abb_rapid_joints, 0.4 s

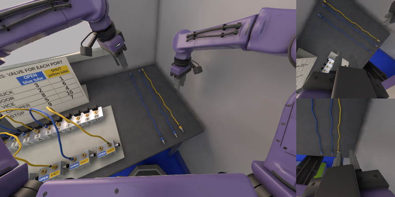R joints 145 8 22 89 0 -83 11, 516 -177 1070, -12 -10 -99, 63 -78 0, 24. L joints 130 34 75 92 -28 -101 41, 517 95 1208, 17 -17 -97, -71 -70 0, 24. Torso joints 779. Base. Camera 126 -3 1486, 60 -2 -80, -3 -100 0
T_ROB_R: MoveAbsJ [144.8,7.8,22.1,89.4,-0.2,-82.9,10.9], vmax, fine, tool0;
T_ROB_R: g_MoveTo 24.5;
T_ROB_L: MoveAbsJ [129.9,34.4,74.6,91.7,-28.5,-101.0,41.1], vmax, fine, tool0;
T_ROB_L: g_MoveTo 24.5;
Set_torso [779.0];
Set_base [0.0,0.0,0.0];

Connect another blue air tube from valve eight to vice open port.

T_ROB_R: MoveAbsJ [144.7,7.5,22.3,89.1,0.0,-83.0,11.1], vmax, fine, tool0;
T_ROB_L: MoveAbsJ [130.1,34.5,74.4,91.9,-28.4,-101.0,41.5], vmax, fine, tool0;
Set_base [4.3,0.0,-1.6];
